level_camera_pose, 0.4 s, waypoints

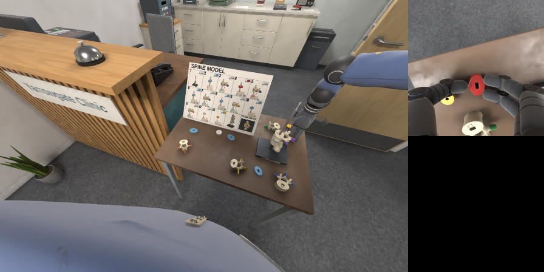R 466 572 464, 0 100 0, -62 0 -79, 29, tips 0 -28 158, 15 23 160, -15 24 160. Base. Camera 575, 0 78 63, 100 1 0
R616643366500600500438500421029t500500500i500500500m500500500 B500500500

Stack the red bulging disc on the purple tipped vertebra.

R616641366500600500438500421014t500503499i500498500m500497499
